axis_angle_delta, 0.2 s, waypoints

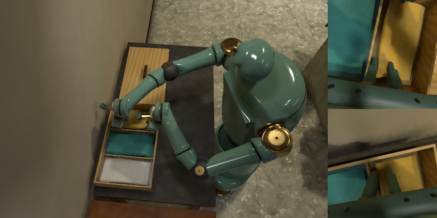R 717 -117 848, 26 -21 -94, -32 -94 12, 22. L 564 -66 848, 32 -23 -92, -32 -94 12, 22. Base. Camera 614 504 1958, -12 -50 -86, -97 23 0

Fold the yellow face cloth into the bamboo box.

right position: 0.0 0.0 0.8; rotation: 0.96 -0.27 0.00 2.7
left position: 0.0 0.0 0.8; rotation: 0.95 -0.32 0.00 3.2
base: 0.0 0.0 0.0
